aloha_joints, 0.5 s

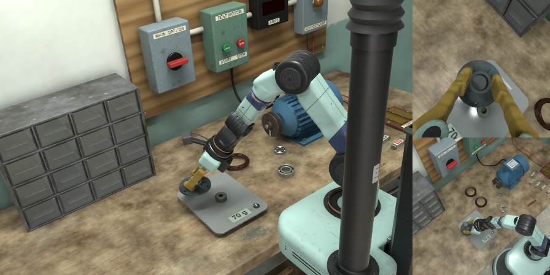R joints -23 26 118 98 8 72, 414 187 101, 49 36 -79, 59 -81 0, 34. Torso joints 761. Camera -406 611 758, 75 -43 -50, -55 -83 -11
[-0.406, 0.455, 2.060, 1.705, 0.141, 1.259, 0.34, 0.761]

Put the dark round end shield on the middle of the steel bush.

[-0.274, 0.444, 2.347, 2.585, 0.331, 0.307, 0.00, 0.761]
